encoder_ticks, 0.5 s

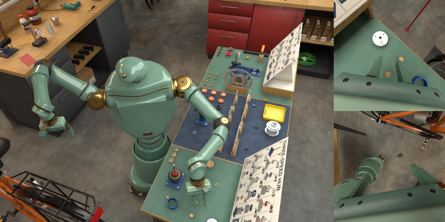R joints 34 135 -13 122 164 -99 44, 305 -419 1141, 0 0 -100, 0 -100 0, 110. L joints 84 36 -74 83 80 -88 -106, 669 221 922, 49 1 -87, 1 -100 0, 37. Torso joints 278. Base. Camera 1167 89 2143, -68 3 -73, 13 99 -8
2437,3586,1897,3434,3912,920,2547,110,2999,2459,1204,2997,2962,1050,837,37,278,0,0,2048

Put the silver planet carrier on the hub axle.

2436,3586,1897,3434,3912,920,2547,110,3037,2360,1252,2679,2977,1141,577,72,278,0,0,2048
